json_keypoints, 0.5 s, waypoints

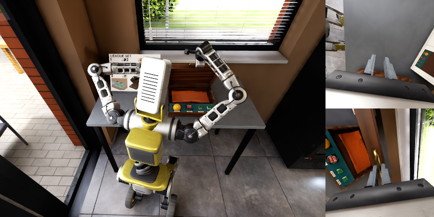R 467 -176 339, 63 16 -76, 73 19 65, 10. L 323 129 132, 0 0 -100, 97 25 0, 24. Base. Camera -515 -230 860, 69 20 -69, 28 -96 -1
{"right": {"points": [391.0, -194.9, 430.1, 456.1, -178.8, 329.5, 477.8, -173.2, 348.7]}, "left": {"points": [323.3, 129.1, 251.9, 344.6, 134.3, 131.9, 301.7, 123.3, 132.0]}, "base": [0.0, 0.0, 0.000]}

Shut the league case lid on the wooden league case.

{"right": {"points": [317.2, -212.2, 363.6, 361.6, -200.4, 252.3, 378.8, -196.1, 261.4]}, "left": {"points": [323.4, 129.5, 251.8, 344.8, 134.7, 131.8, 302.0, 123.7, 131.8]}, "base": [-0.1, 0.1, 0.000]}
